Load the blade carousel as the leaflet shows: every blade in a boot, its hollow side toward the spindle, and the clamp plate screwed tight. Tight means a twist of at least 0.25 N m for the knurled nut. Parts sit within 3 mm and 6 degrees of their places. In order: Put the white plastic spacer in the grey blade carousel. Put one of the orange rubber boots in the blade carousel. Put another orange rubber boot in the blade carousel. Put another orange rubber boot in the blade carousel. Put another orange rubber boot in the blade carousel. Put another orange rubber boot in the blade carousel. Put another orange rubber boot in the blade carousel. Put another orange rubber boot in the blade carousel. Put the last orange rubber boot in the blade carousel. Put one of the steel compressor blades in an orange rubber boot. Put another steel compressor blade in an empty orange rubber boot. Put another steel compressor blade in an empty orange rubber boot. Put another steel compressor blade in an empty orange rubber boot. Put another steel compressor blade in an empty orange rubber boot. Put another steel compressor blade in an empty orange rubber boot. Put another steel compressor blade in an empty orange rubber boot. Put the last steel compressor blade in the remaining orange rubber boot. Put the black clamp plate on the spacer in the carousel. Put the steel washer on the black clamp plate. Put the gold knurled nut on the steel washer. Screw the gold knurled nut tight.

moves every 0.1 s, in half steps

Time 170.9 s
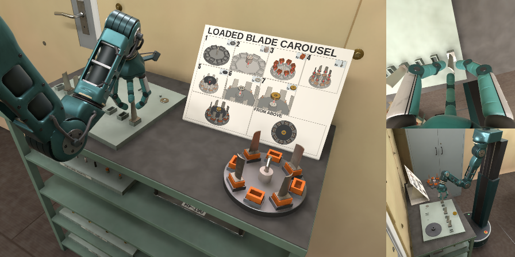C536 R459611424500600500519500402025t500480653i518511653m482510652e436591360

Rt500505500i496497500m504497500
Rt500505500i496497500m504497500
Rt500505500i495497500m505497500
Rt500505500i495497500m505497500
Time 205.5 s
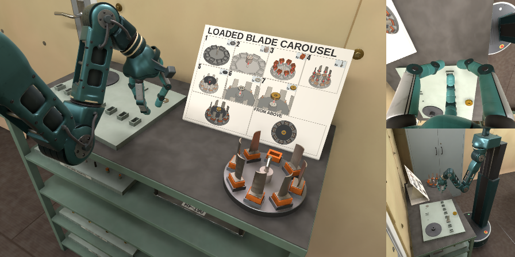C536 R471604413508600503409508461030t500477652i520512652m479512653e436600366

R399502584499472504500
R397498583499474504500
R395494583499478504500
R394490580499480504500
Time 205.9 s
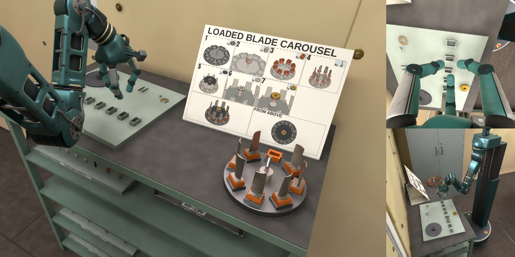C536 R448603430505600502417506444030t500477652i520512652m479512653e428597375

R394492577500482506500
R396496576500486506500
R400494574499488504500
R407490570499490504500
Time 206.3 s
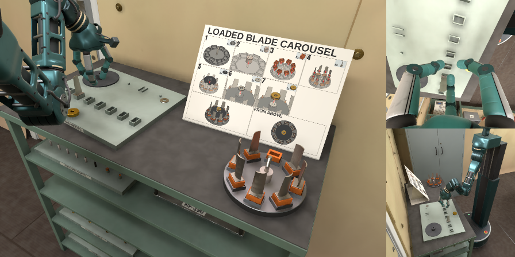C536 R426602446503600501424503435030t500477652i521512652m479512653e418591386

R416492562499494504500
R423500554499496504500
R438508544500496503500
R455514533
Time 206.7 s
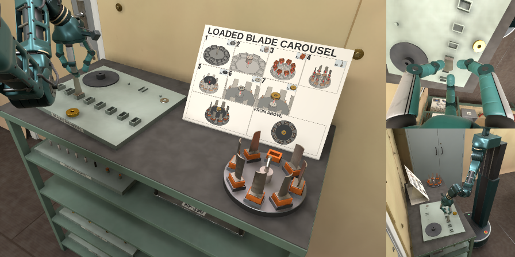C536 R411602456501600500426500433030t500477652i520512652m479512653e410584393

R474512517500498503500
hold
R500502500501500501500
hold
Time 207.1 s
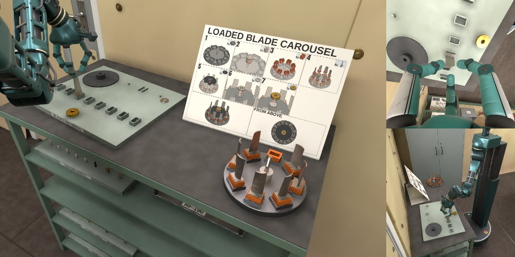C536 R408604458500600500426500432030t500477652i521512652m479512653e408583394

hold
R501504501
R500514503
R500522503500502500500
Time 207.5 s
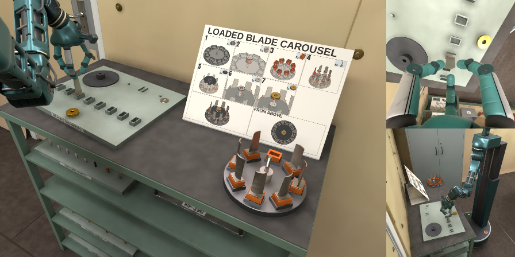C536 R408606459500600500426500433030t500477652i521512652m479512653e409584393

R501528501
R500526500
R500522500
R499514501
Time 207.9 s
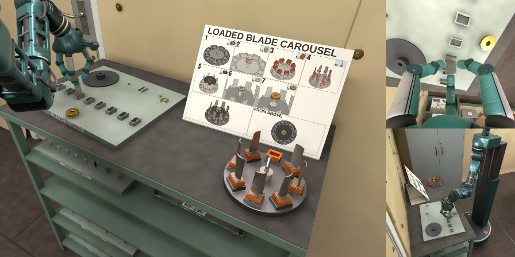C536 R408611459500600500426500433030t500477652i521512652m479512653e409585392

hold
R500500500
hold
Rt500501500i499500500m502499500
Rt500505500i496498500m505497500
hold
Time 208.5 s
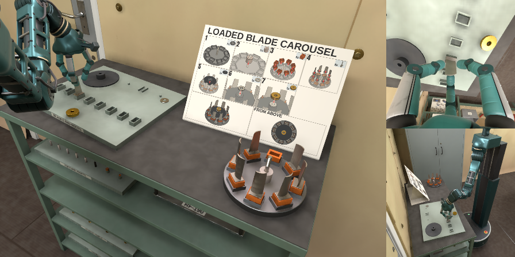C536 R408611459500600500426500433028t500478653i520511652m481511653e409586391

Rt500505500i496498500m505497500
Rt500505500i496498500m505497500
Rt500505500i496498500m505497500
Rt500505500i496498500m505497500
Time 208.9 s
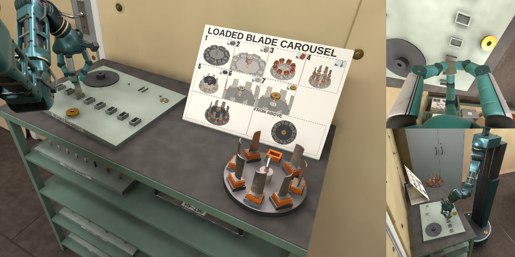C536 R408611459500600500426500433015t500485653i515509653m487508653e409586391

Rt500505500i496497500m506497499
Rt500505500i496497500m506497499
Rt500501500i495497500m501499499
Rt500507496i491495495m511494494
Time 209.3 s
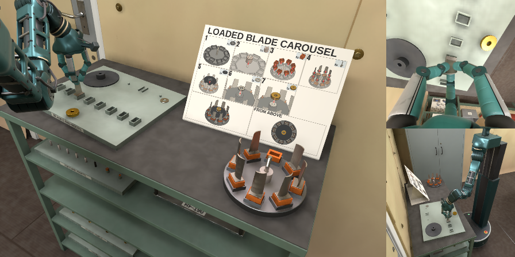C536 R408611459500600500426500433009t500489653i512507653m489506654e409586391

Rt500516490i481489486m522487484
Rt500524484i473484477m532481473
Rm533481472
Rt500519488i477487482
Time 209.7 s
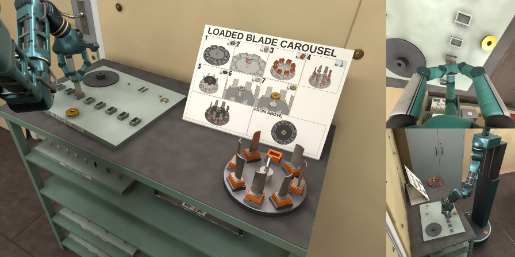C536 R408611459500600500426500433001t500494650i507504650m489506653e409586391

R501494499m532481474
R501488499i477488482
R501478499i477488482m532481474
R503470497i477488482
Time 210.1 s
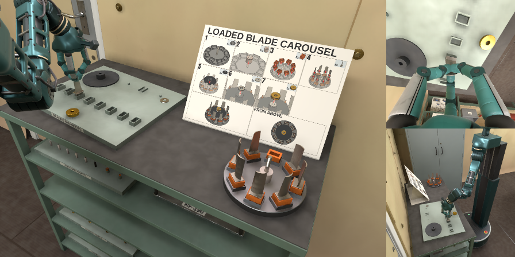C536 R408609459500600500426500433001t500494650i507504650m489506653e409585392

R511470494500502500500t499518488i477489482m532481473
R524474491501506499500t499518488i477489482m532481473
R542478486501510499500t499517489i477489483m532481473
R558482482501512499500t499517489i477490483m532481473
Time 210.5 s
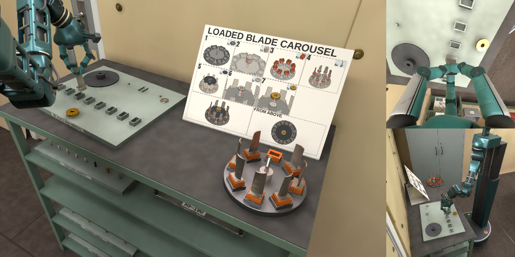C536 R412603458500600501424501435001t500494650i507504650m489506653e411584393

R574486477499516499500t499517489i477490483m532481473
R583486475500518497500t499517489i477490483m532481473
R593490473501522499500t499517489i477490483m532480472
R602496470501524499500t499517489i476491483m532480472
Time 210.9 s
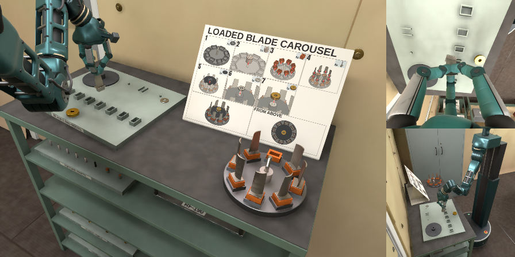C536 R431600452501600502415502447001t500494650i507504650m489506653e419586392

R607496466501528499500t499517489i476491483m532480472
R610490463503530497500t498517489i476491483m533480472
R615490460503534497500t498517489i477491484m533480472
R619498456501536499500t498517489i477492483m533480471
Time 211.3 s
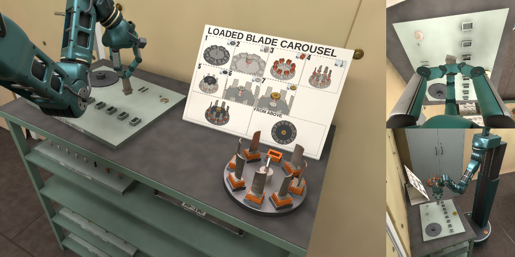C536 R455599444503600503405504468001t500494650i507504650m489506653e430588390

R622500453501538499500t498517489i477492484m533480471
R623498451501538499500t498517489i477492484m533480471
R622496450501540499500t498517489i477492484m533480471
R619498450501542501500t498517489i477493484m533480470
